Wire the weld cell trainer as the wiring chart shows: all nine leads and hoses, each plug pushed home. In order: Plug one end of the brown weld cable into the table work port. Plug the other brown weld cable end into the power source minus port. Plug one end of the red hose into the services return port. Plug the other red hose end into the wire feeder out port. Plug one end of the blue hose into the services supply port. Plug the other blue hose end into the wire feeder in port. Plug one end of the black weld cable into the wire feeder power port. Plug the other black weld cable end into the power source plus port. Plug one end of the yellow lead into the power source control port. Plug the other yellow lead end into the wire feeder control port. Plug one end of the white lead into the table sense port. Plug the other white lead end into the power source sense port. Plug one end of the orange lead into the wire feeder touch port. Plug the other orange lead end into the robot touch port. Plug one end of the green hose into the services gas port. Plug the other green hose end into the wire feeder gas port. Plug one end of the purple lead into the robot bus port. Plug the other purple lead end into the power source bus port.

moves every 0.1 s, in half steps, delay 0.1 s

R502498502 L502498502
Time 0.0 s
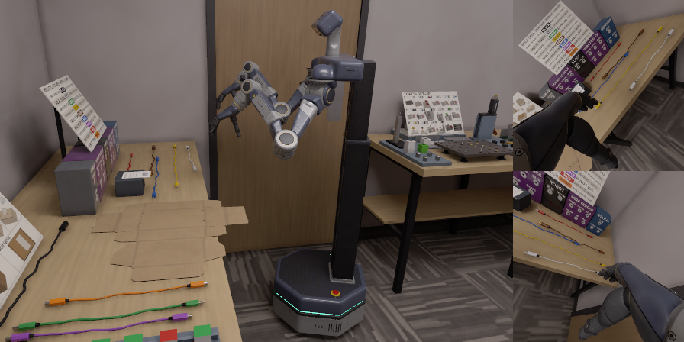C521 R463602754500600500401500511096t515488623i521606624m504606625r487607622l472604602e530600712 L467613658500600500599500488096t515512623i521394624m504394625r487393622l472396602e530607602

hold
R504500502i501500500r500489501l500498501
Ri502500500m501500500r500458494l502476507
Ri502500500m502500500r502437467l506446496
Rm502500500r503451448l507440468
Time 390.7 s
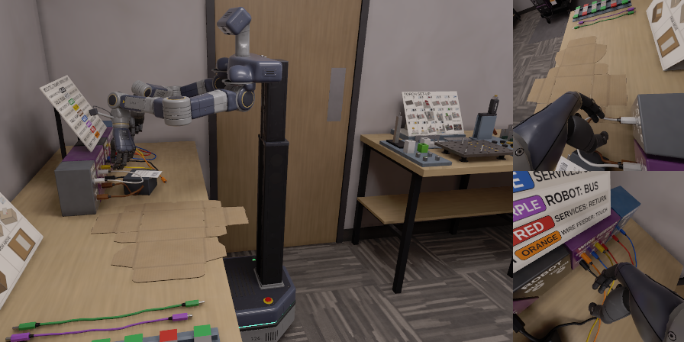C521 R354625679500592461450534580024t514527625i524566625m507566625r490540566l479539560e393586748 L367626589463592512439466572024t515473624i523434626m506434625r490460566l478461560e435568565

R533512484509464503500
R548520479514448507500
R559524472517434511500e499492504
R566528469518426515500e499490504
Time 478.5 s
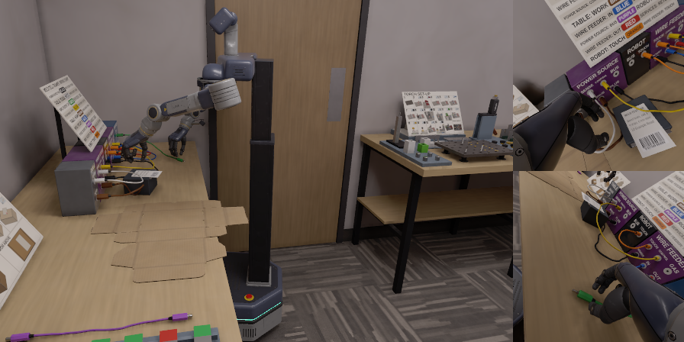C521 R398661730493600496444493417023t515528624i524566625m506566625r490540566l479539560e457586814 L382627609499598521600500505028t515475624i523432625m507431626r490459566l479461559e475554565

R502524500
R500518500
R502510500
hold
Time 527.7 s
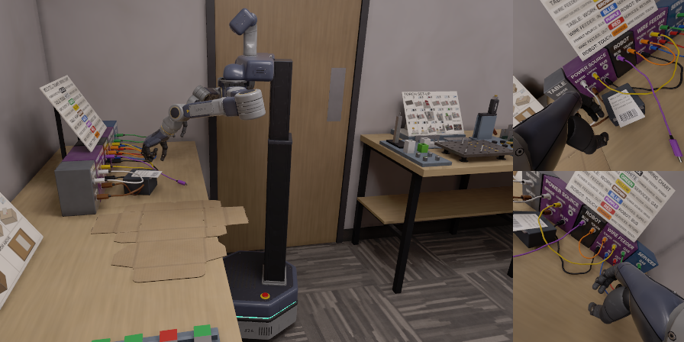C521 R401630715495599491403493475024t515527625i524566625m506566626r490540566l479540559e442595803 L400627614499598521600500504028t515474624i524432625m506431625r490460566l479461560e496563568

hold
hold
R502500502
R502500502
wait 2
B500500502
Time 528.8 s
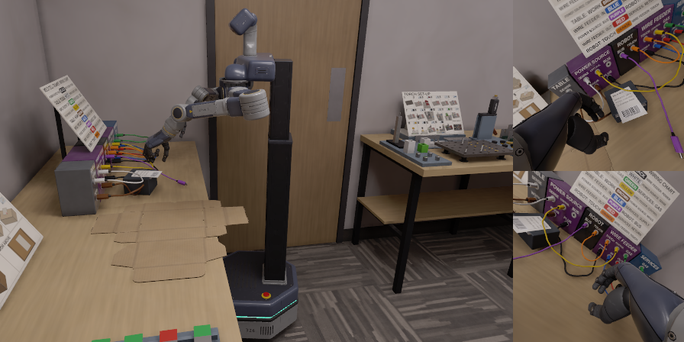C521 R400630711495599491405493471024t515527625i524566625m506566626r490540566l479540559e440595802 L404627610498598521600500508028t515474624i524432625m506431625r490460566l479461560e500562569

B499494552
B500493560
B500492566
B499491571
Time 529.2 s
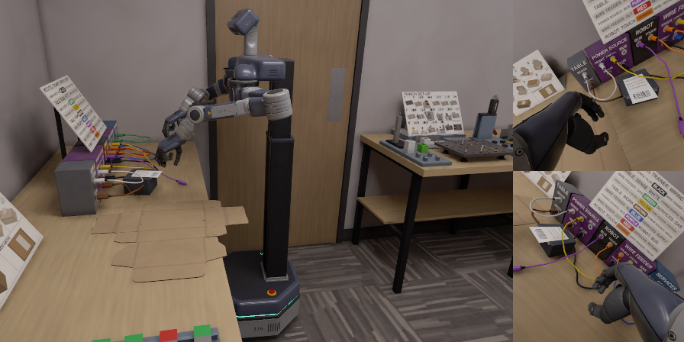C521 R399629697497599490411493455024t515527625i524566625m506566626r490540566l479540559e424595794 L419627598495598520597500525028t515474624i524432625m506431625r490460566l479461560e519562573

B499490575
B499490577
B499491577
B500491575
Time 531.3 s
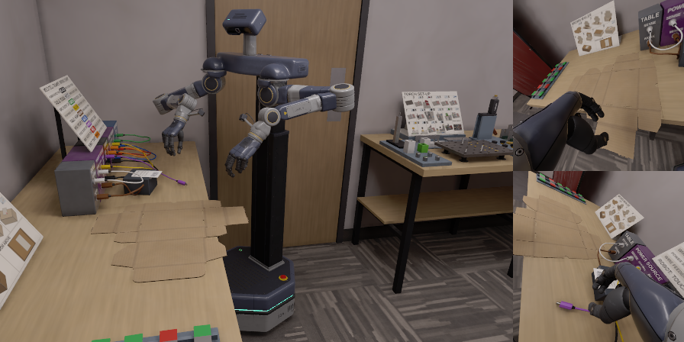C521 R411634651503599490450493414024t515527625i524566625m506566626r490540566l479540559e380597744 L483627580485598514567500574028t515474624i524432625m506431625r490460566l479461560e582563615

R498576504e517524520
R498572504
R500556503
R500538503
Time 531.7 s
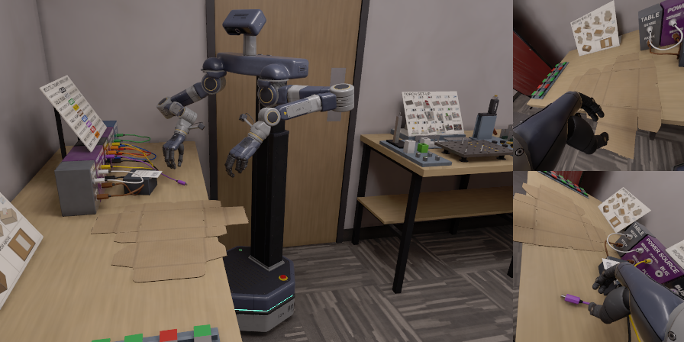C521 R411650652503599490450493414024t515527625i524566625m506566626r490540566l479540559e384603749 L483627580485598514567500574028t515474624i524432625m506431625r490460566l479461560e582563615

R500522503
R500512503
hold
R501500502
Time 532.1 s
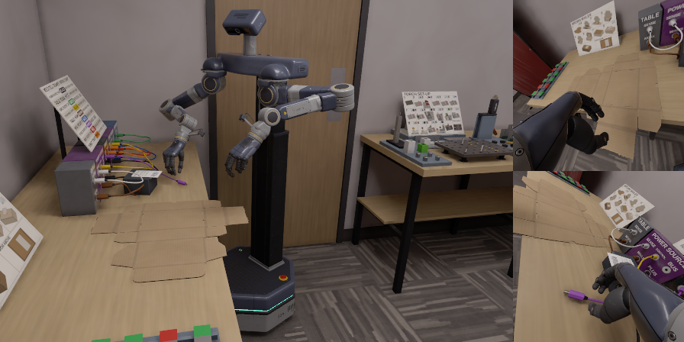C521 R411656652503599490450493414024t515527625i524566625m506566626r490540566l479540559e386605750 L483627580485598514567500574028t515474624i524432625m506431625r490460566l479461560e582563615

R501500502
hold
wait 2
R510504497505496509500
R522508492508490519500
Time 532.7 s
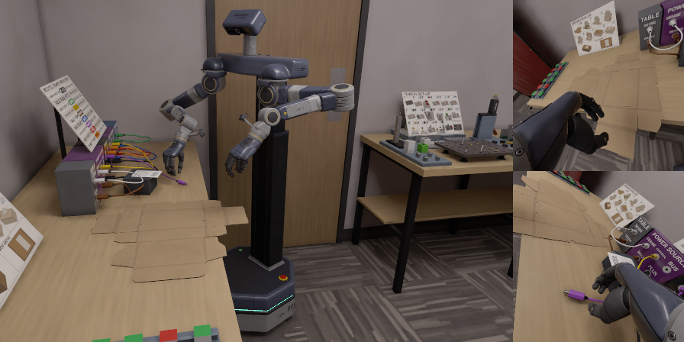C521 R411656652502600491450493414024t515527625i524566625m506566626r490540566l479540559e386606750 L483627580485598514567500574028t515474624i524432625m506431625r490460566l479461560e582563615

R528514487509490524500
R527522488509492524500
R518528493507494518500
R509528498502496509500
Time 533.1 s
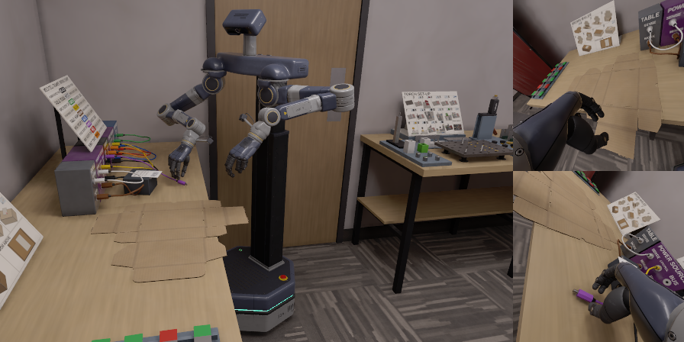C521 R416660649486599497458491410024t515527625i524566625m506566626r490540566l479540559e386609739 L483627580485598514567500574028t515474624i524432625m506431625r490460566l479461560e582563615

R501524502e502500493
R500518503
R500510503500500500500
hold
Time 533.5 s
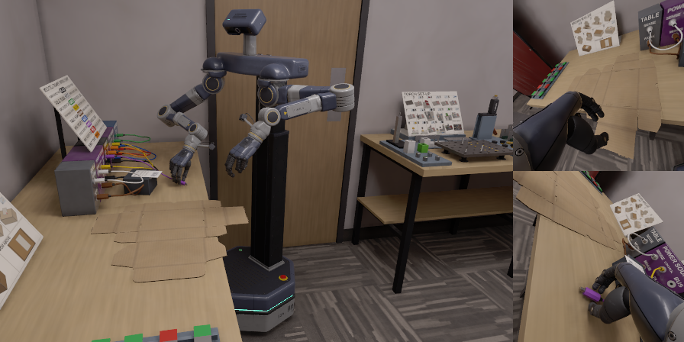C521 R416665649483599498459491409024t515527625i524566625m506566626r490540566l479540559e386610736 L483627580485598514567500574028t515474624i524432625m506431625r490460566l479461560e582562615

hold
Rt500505500i500496500m500495500
Ri500495500m500494500
Rt500505500i500495500m500494500
Rt500505500i500495500m500494500
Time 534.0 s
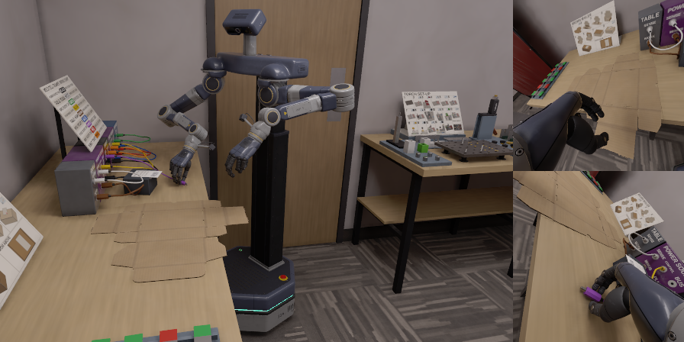C521 R416666649483599498459491409017t515530625i524563626m506563626r490540566l479540559e386611736 L483627580485598514567500574028t515474624i524432625m506431625r490460566l479461560e582563615

Rt500503500i500495500m500496500
Rt500500499i500494500m500499499
Rt500509497i499497498m500495497
Rt501517494i499495497m499492496r500500497l500500498
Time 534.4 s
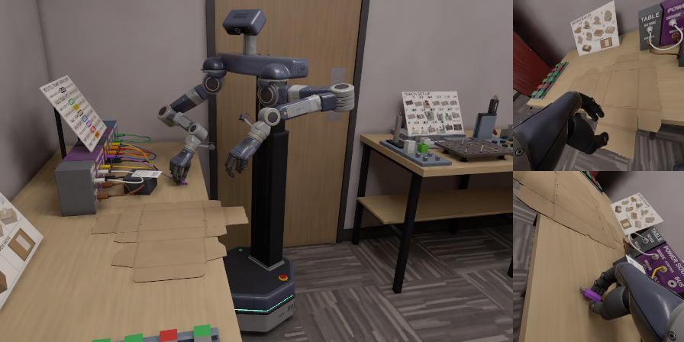C521 R416665649483599498459491409013t515531625i524559626m506559626r490540566l479540559e386611736 L483627580485598514567500574028t515474624i524432625m506431625r490460566l479461560e582563615

Rt503524492i498493496m499490495
Rt503522493i498491497r500500497l501500497
Rt502520493m500489495r500500497
Rl501501498
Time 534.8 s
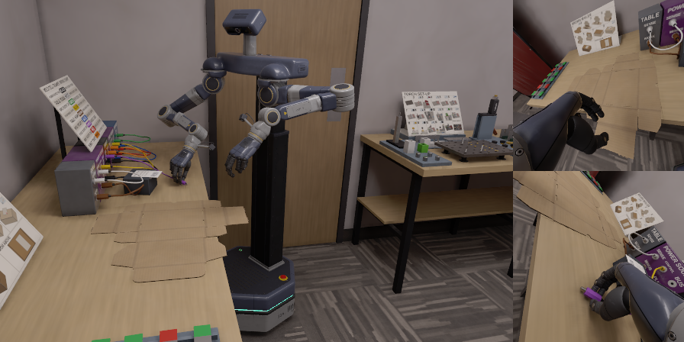C521 R416666649483599498459491409010t515534624i523559625m506559625r490540563l479540557e386611736 L483627580485598514567500574028t515474624i524432625m506431625r490460566l479461560e582563615

Rr500500497l500500498
hold
Rr500501497l500500498
R500496503
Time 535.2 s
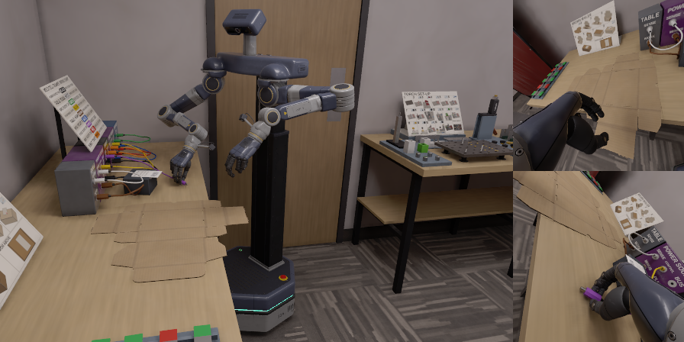C521 R416666649483599498459491409010t515534624i523559625m507559625r490540560l479540554e386611736 L483627580485598514567500574028t515474624i524432625m506431625r490460566l479461560e582563615

R497486503r500501498l500501498
R495472504500502500500
R493458504502512499500
R490448501503524497500m499490496r500501499l500501499
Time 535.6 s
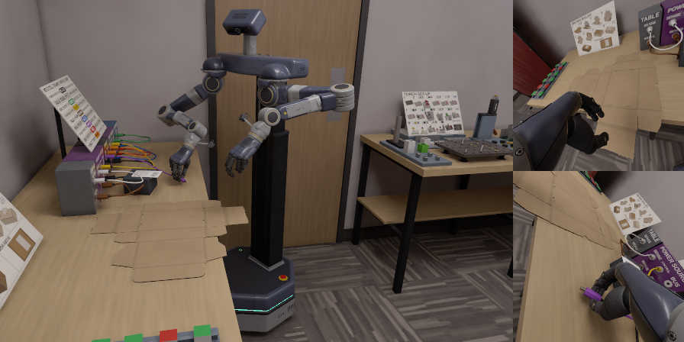C521 R415661649484599498457491410010t515534624i523559625m507559625r490541557l478541552e386610736 L483627580485598514567500574028t515474624i524432625m506431625r490460566l479461560e582563615

R492444496505542493500e519526451
R491442495507560489500e529534426
R492442494508574485500r500501499e536532410
R491448495507580484500e530514405
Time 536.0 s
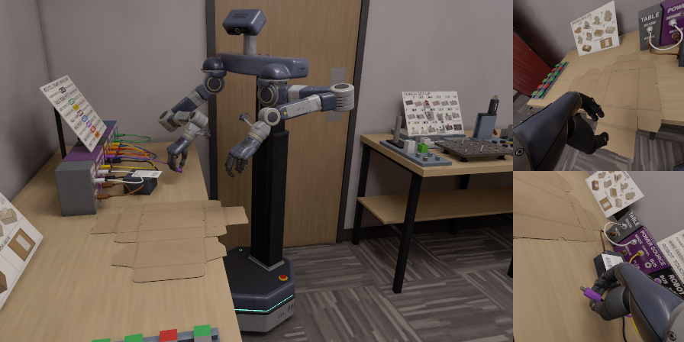C521 R413649648491599507427499431010t515534624i523559625m507559626r490542556l478542551e390615727 L483627580485598514567500574028t515474624i524432625m506431625r490460566l479461560e582563615

R489460496504570486500e483458418
R485472497501556489500e443406435
R477476498499548490500e443394454
R469476500498554488500e462412470
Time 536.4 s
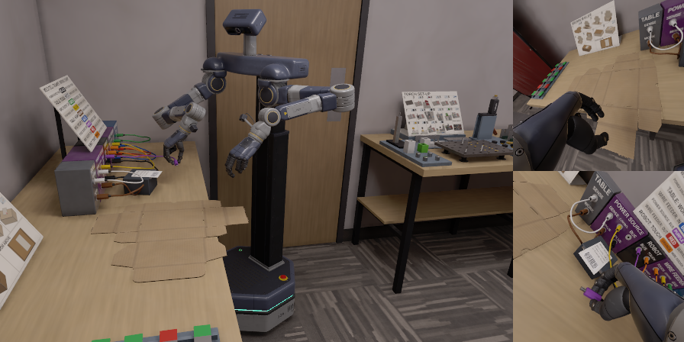C521 R411641647506599510404509474010t515534624i523559625m507559626r490543556l478542551e387607710 L483627580485598514567500574028t515474624i524432625m506431625r490460566l479461560e582563615

R453478500497570487500e473434486
R439484499494582484500e476446502
R429488499492586484500e475444513
R425490500487586485500e474440522
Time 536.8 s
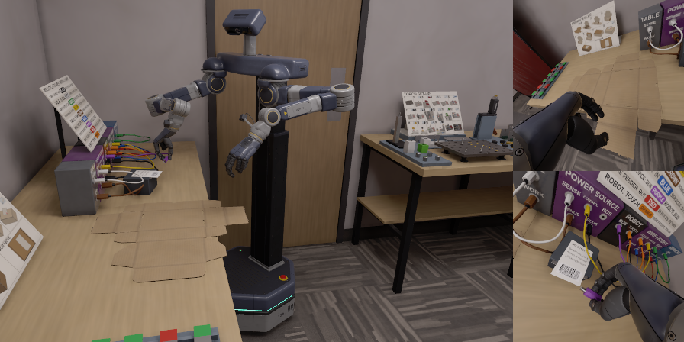C521 R400637646520598499406520527010t515534624i523559625m507559626r490543556l478542551e380591706 L483627580485598514567500574028t515474624i524432625m506431625r490460566l479461560e582563615

R424492503485586489500e476440525
R427492503485586492500e481442524
R429492502484584493500e488468523
R436498501483578496500e495502522
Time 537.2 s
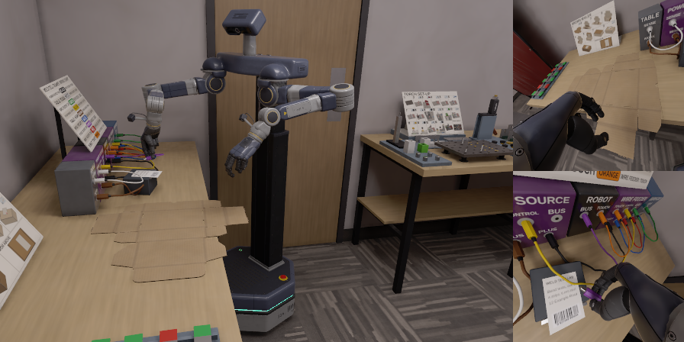C521 R384635645519595474443532576010t515534624i523559625m507559626r490543556l478542551e375578711 L483627580485598514567500574028t515474624i524432625m506431625r490460566l479461560e582562615

R443508501486566499500e500520516
R455514499489548499500e501516510
R469516500493530501500
R483514501496516501500
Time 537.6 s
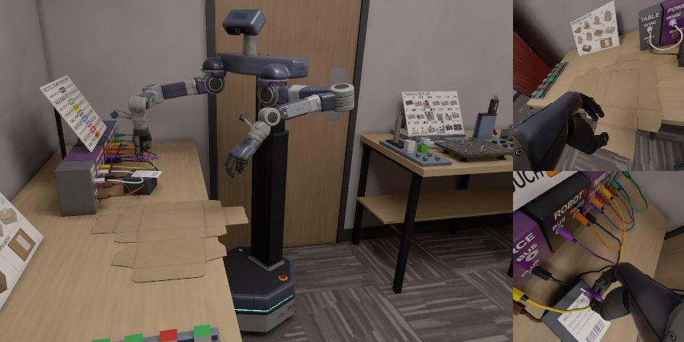C521 R372637644506591459482541589010t515534624i523559625m507559626r490543556l478542551e374580715 L483627580485598514567500574028t515474624i524432625m506431625r490460566l479461560e582562615

R493508501498508501500
R497502503
hold
R501500502
R501500502
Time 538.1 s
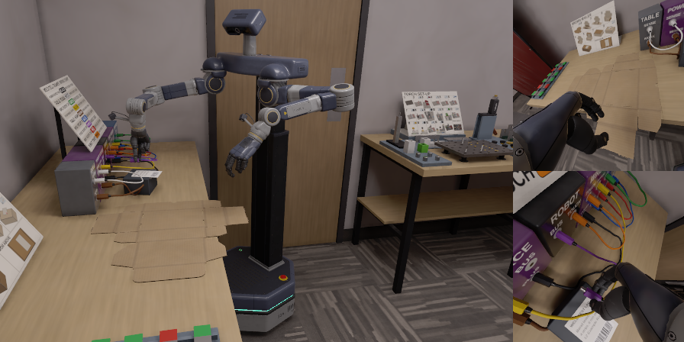C521 R370639643503591458486542590010t515534624i523559625m507559626r490543556l478542551e374581716 L483627580485598514567500574028t515474624i524432625m506431625r490460566l479461560e582562615

hold
hold
R480498498499498498500
R458498493499496498500
R437498487499494498500
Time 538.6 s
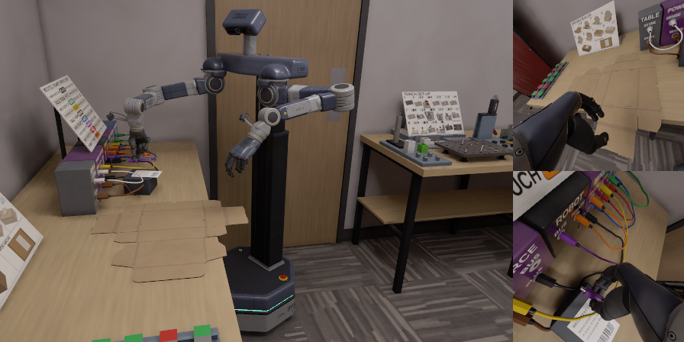C521 R367639643504591458486542590010t515534624i523559625m507559626r490543556l478542551e375581715 L483627580485598514567500574028t515474624i524432625m506431625r490460566l479461560e582562615

R427498485500492497500
R434498487502492499500
R451498491500494500500t500519493i499490496m499489495
R473498496
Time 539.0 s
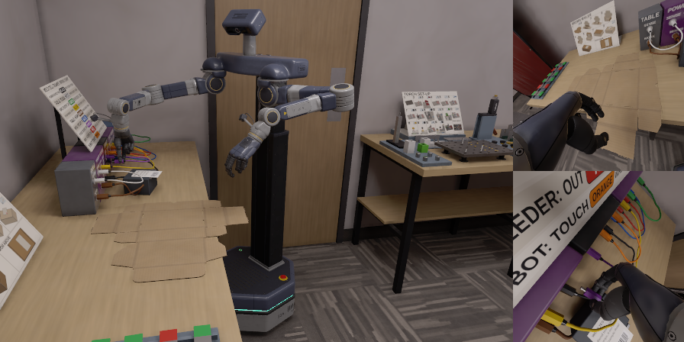C521 R353639639508591459482542589010t515534624i523559625m507559626r490543556l478542551e375579710 L482627580485598514567500574028t515474624i524432625m506431625r490460566l479461560e582562615

R491498502
hold
hold
R487500500e501490489
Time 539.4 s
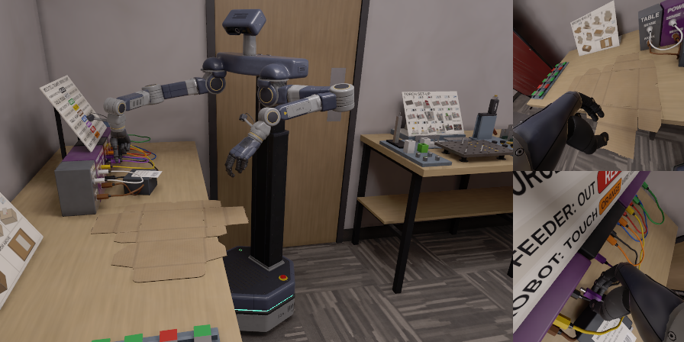C521 R350639639508591459481542589010t515533624i524559625m507559626r490543556l478542551e376579709 L483627580485598514567500574028t515474624i524432625m506431625r490460566l479461560e583562615

R475500498
R477500498
R486500499
R492498499
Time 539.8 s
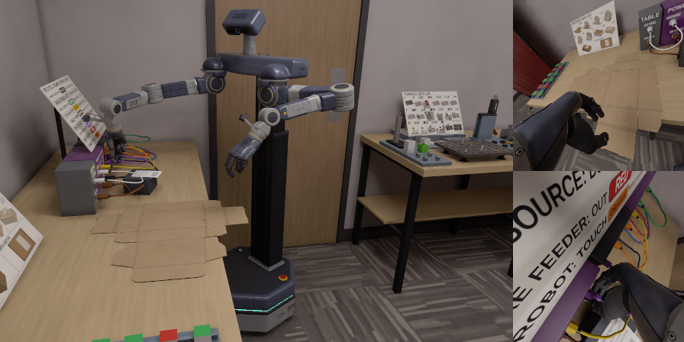C521 R346640638508591459481542589010t515533624i524559625m507559626r490543556l478542551e376577707 L483627580485598514567500574028t515474624i524432625m506431625r490460566l479461560e582562615

R496498501
R497498503
hold
Rt502520493i499491497
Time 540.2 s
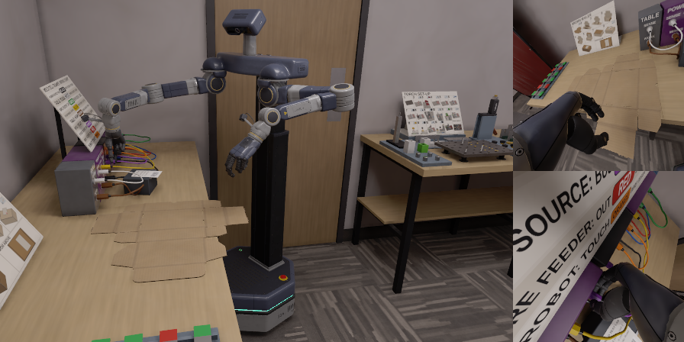C521 R345639638508591459481542589010t515533624i524559625m507559626r490543556l478542551e377577706 L483627580485598514567500574028t515474624i524432625m506431625r490460566l479461560e582562615

hold
R498498501t503523491i498489496m499487494
R497498500t503530487i497486495m498484492
R493498498t504531486i497485494
R492496496m499484492
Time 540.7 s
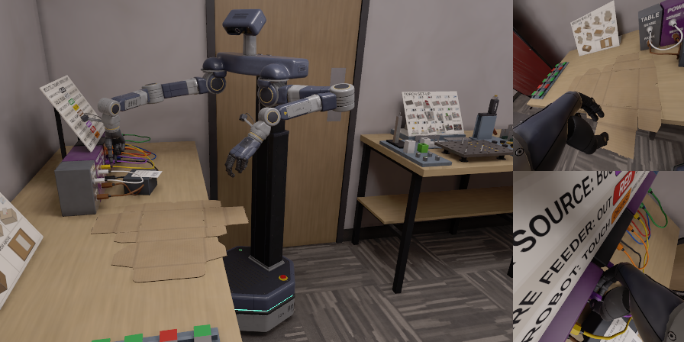C521 R345639637508591459481542589010t515534624i524559625m505559626r490543556l478542551e377577705 L483627580485598514567500574028t515474624i524432625m506431625r490460566l479461560e582562615

R490496498
R489500496
R486502496
R483500496
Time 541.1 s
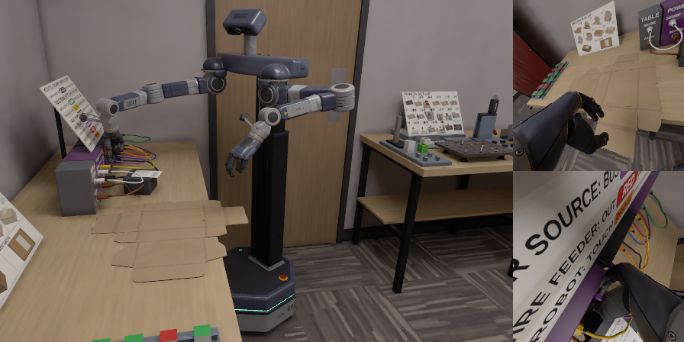C521 R344639637509591459481542589009t515534624i525559625m507559626r490543556l478542551e377577703 L483627580485598514567500574028t515474624i524432625m506431625r490460566l479461560e582562615

R480498498
R479496500
R482496500
R485496497
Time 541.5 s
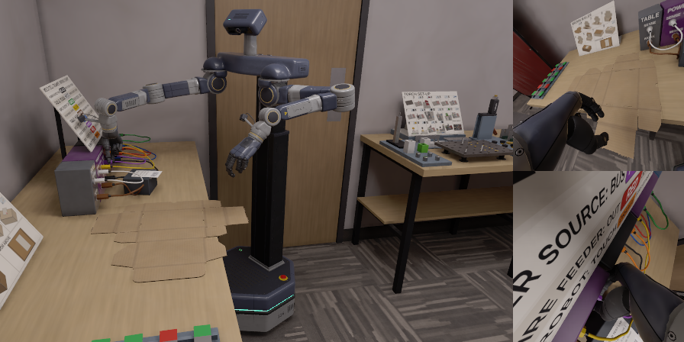C521 R342639637509591459481542589009t514534624i525559625m507559626r490543556l478542551e378577702 L483627580485598514567500574028t515474624i524432625m506431625r490460566l479461560e582562615

R485496494
R486496493
R486498493
R493498498
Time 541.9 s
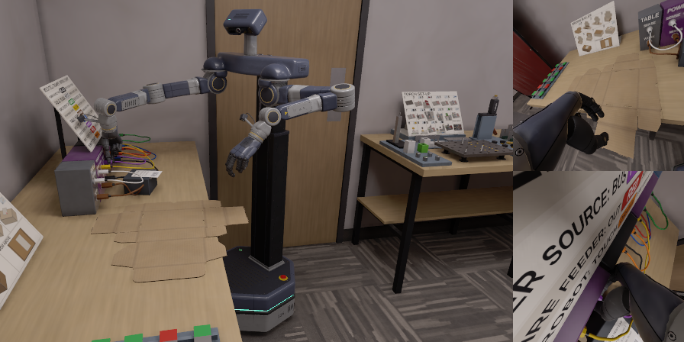C521 R342639637509591460482541589009t513535624i525559625m507559626r490543556l478542551e378577701 L483627580485598514567500574028t515474624i524432625m506431625r490460566l479461560e582562615

R498498501
R500498503
R498498501498498501500
hold
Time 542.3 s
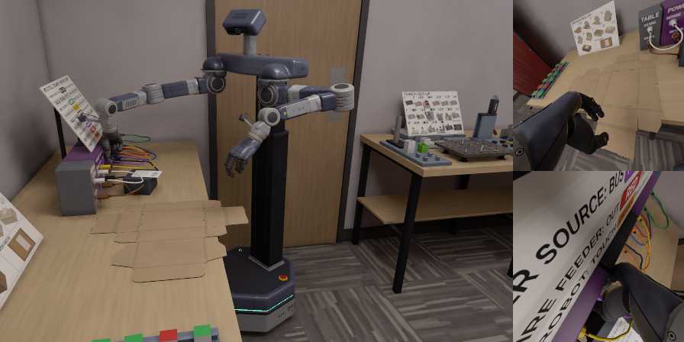C521 R342640637508591459481542589009t514535624i525559625m507559626r490543556l478542551e378577703 L482627580485598514567500574028t515474624i524432625m506431625r490460566l479461560e582562615

hold
R501498502
R504498502t503524491i497488496m498487494
Rt500508498i499496499m499496499
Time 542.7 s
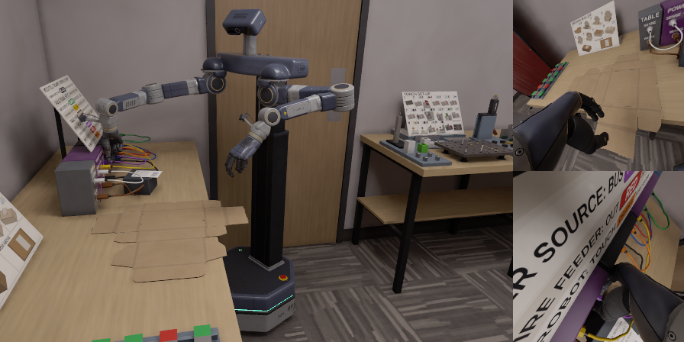C521 R343640637508591459481542589010t515534624i525559625m507559626r490543556l478542551e377577703 L483627580485598514567500574028t515474624i524432625m506431625r490460566l479461560e582562615

Rt500499500i500501500m500501500
R504498502t500498500i500502500m501502500
Rt500497499i500503499m501503499
Rt500496499i500503499m500504499
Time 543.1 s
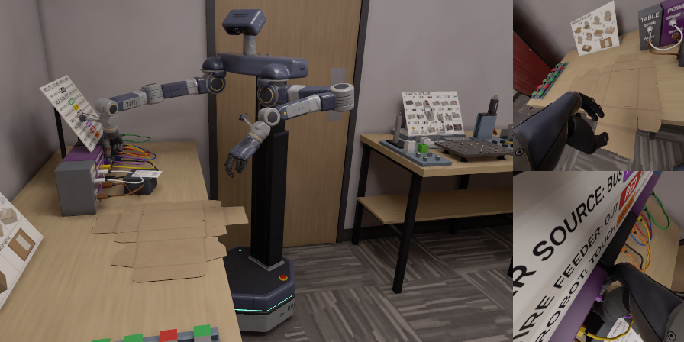C521 R343639637508591459480542589015t515532624i525562626m507562626r490543556l478542551e377577704 L483627580485598514567500574028t515474624i524432625m506431625r490460566l479461560e582562615

Rt500495500i499505500m499506499r500500503l501498502
Rt500497501m499504500r500499504l500499503
Ri499502500m499501500r500498507l501498506
R500498503r500499504
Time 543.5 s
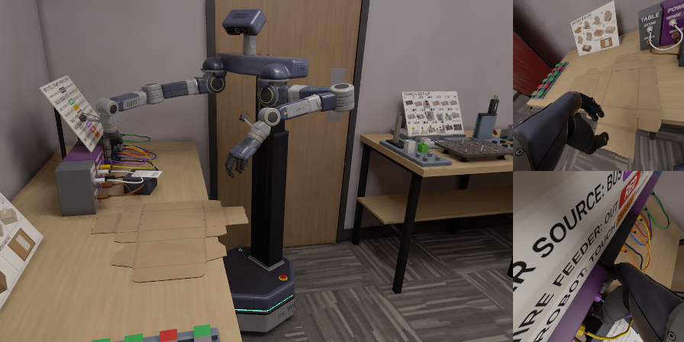C521 R343639637508591459480542589024t515527624i524567625m507567626r490542559l478540554e377577704 L483627580485598514567500574028t515474624i524432625m506431625r490460566l479461560e583562615

R501496504i500499500r499500504l500500503
R502486509r500500502l500500502
R503474513r500500502l500500502
R517464517501500504500r500500502
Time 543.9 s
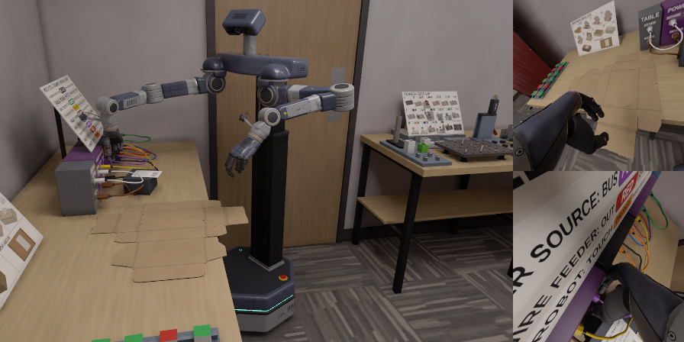C521 R343637638508591459480542589024t515527625i524566625m506566625r490541564l478539558e377577704 L483627580485598514567500574028t515474624i524432625m506431625r490460566l479461560e583562615

R535460520502500509500e487480532
R565460519503500516500r500499501
R587464513504498523500
R580474509504498520500
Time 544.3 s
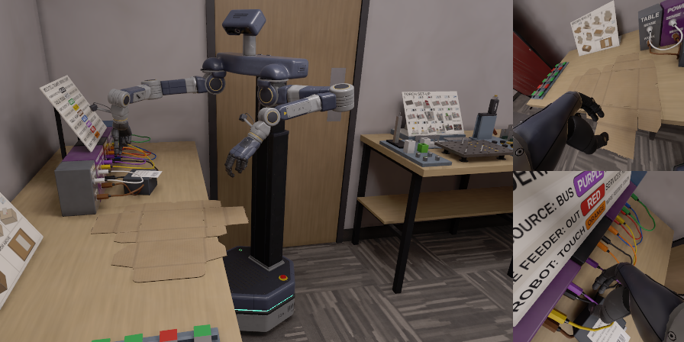C521 R353629641499592460476538589023t515528625i524566625m506566625r490540566l478539559e374573711 L483627580485598514568500574028t515474624i524432625m506431625r490460566l479461560e582562616

R559482505503500513500
R537490503502500509500
R520496502
R507498502
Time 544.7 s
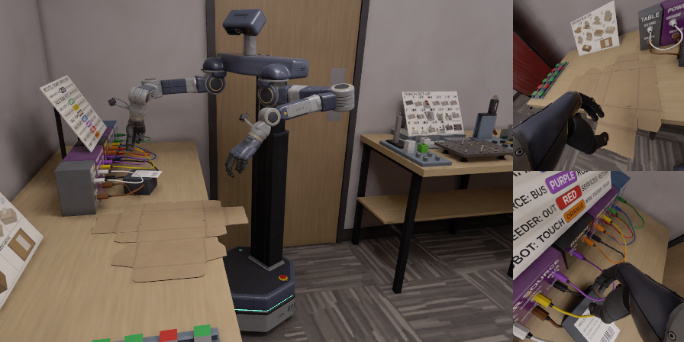C521 R364626642490592462472534590023t515528625i524566625m506566625r490540566l478539559e374572712 L483627580485598514567500574028t515474624i524432625m506431625r490460566l479461560e582562615

R503498503
hold
hold
R525498511503484503500e498490504
R549496521505466503500e496490514
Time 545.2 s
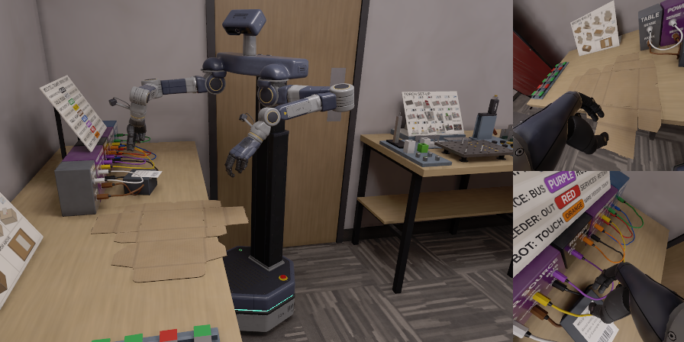C521 R365626642491592462471534589023t515528625i524566625m506566625r490540566l478539559e374572712 L483627580485598514567500574028t515474624i524432625m506431625r490460566l479461560e582562615

R571492532508452504500e494488524
R588490536511442507500e494468518
R600492542511432509500e496454514
R607492544511428509500e498462507
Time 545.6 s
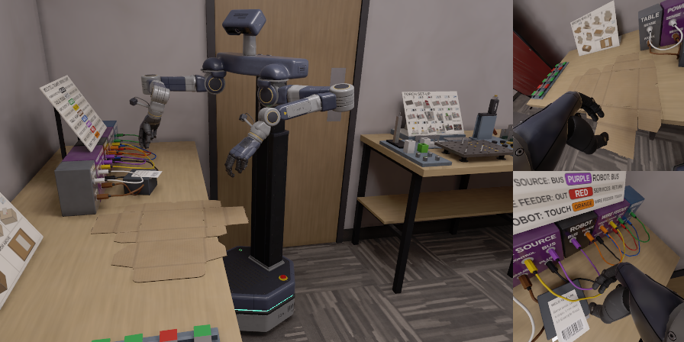C521 R383624649500594467436526573023t515528625i524566625m506566625r490540566l478539559e373568716 L483627580485598514567500574028t515474624i524432625m506431625r490460566l479461560e582562615

R604492543509432511500e500472497
R595494538508438509500
R574494529506450508500
R551494520502466506500e507476481
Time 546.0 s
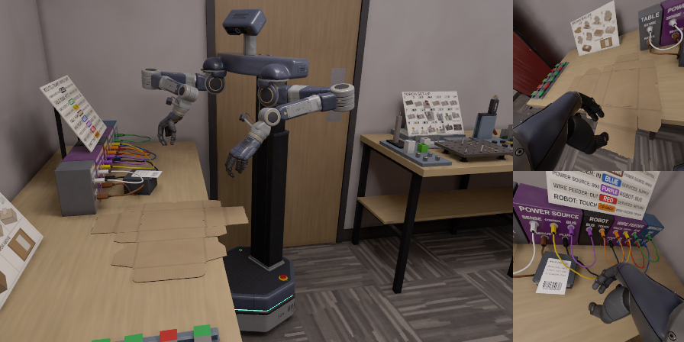C521 R405623658507596475407516534023t515528625i524566625m506566625r490540566l478539559e373561715 L483627580485598514567500574028t515474624i524432625m506431625r490460566l479461560e582563615

R530498514501480502500e507468489
R516500507500490500500e505472493
R508500504500496500500
hold
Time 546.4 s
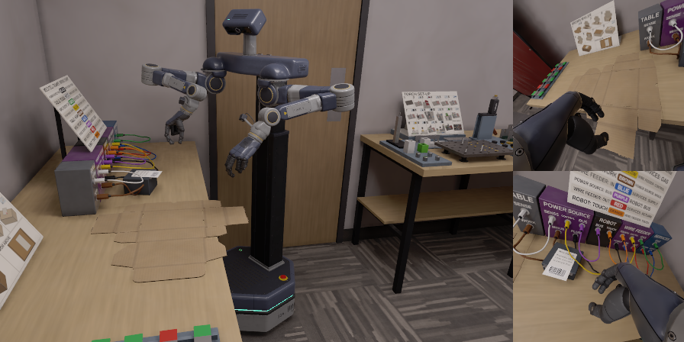C521 R411622660508597476403514521023t515528625i524566625m506566625r490540566l478539559e374556712 L483627580485598514568500574028t515474624i524432625m506431625r490460566l479461560e582562615

hold
R500498503
hold
hold
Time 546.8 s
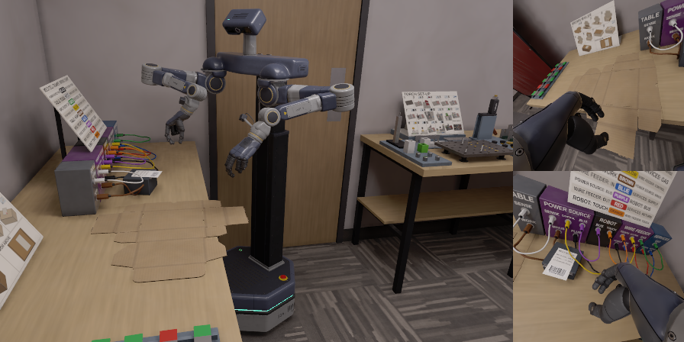C521 R411622660509597477403514521023t515528625i524566625m506566625r490540566l478539559e374555712 L483627580485598514567500574028t515474624i524432625m506431625r490460566l479461560e582562615

hold
hold
hold
hold
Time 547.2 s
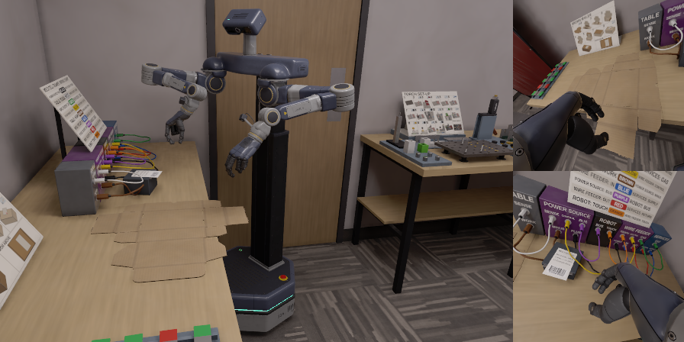C521 R411622660509597477403514521023t515528625i524566625m506566625r490540566l478539559e374555712 L483627580485598514567500574028t515474624i524432625m506431625r490460566l479461560e582562615

done
